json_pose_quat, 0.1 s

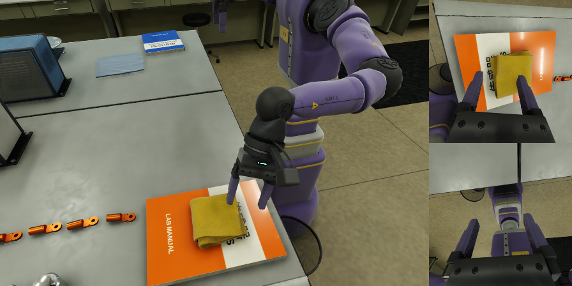R 327 23 261, 0 0 -100, 0 -100 0, 68. L 384 502 101, 33 36 -87, 94 -21 27, 51. Camera 487 756 495, -13 -72 -68, -98 20 -3
{"right": {"position": [0.327, 0.023, 0.261], "rotation": [0.001, 1.000, 0.000, -0.001], "gripper": 0.068}, "left": {"position": [0.384, 0.502, 0.101], "rotation": [0.031, -0.736, -0.629, -0.250], "gripper": 0.051}}

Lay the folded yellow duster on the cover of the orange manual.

{"left": {"position": [0.377, 0.499, 0.118], "rotation": [-0.026, -0.723, -0.659, -0.205]}}
